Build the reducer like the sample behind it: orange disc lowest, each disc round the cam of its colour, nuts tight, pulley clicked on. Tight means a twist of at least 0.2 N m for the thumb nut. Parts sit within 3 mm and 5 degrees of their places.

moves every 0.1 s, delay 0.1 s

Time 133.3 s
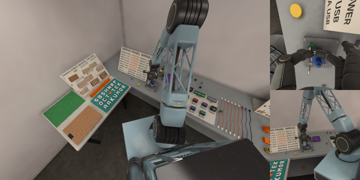C556 R544707413500600500553500585004t500484658i530595676m500512660r470595677e550534359

Rt500504498m500495498
Rt500499500m500499500
Rm500501500
hold
Rt500498500m500502500
Rt500498500m500502500
Rt500495500m500505500
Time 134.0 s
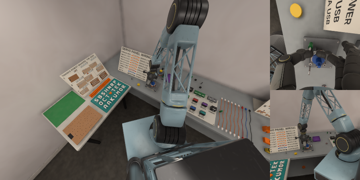C556 R544707413500600500553500585007t500483658i530595676m500513660r470595677e550534359

Rt500497500i500507497m500505500r500507497
Ri500518490r500517491
Ri500520488m500501500r500521487
Ri500518488r500518488
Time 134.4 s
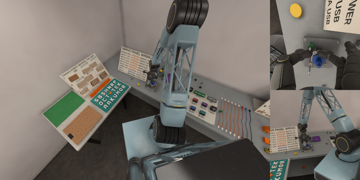C556 R544707413500600500553500585015t500480658i530610668m500518660r470610669e550534359

Ri500512491
R500493500i500508494r500508493
R500482500i500505496r500505495
R502474499500499500500r500504496
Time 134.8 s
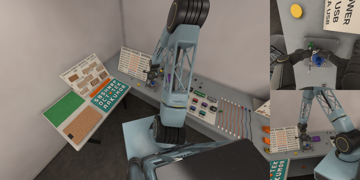C556 R544703413500600500553500585015t500480658i530624658m500518660r470622659e550532357

R505473499500498500500i500501499
R514477501500495500500
R528484502499490500500
R542489502499486500500i500502498
